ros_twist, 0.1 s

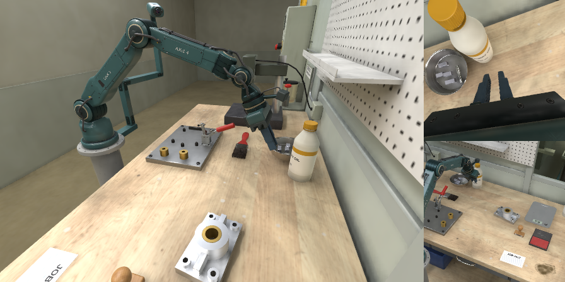R 673 -4 121, 47 -5 -88, -9 -100 1, 17. Camera 653 -563 413, -26 85 -47, 96 29 -2

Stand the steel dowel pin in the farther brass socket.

twist: {linear: {x: 0.072, y: 0.212, z: -0.009}, angular: {x: -0.05, y: -0.10, z: 0.07}}
gripper: {position: 0.017}
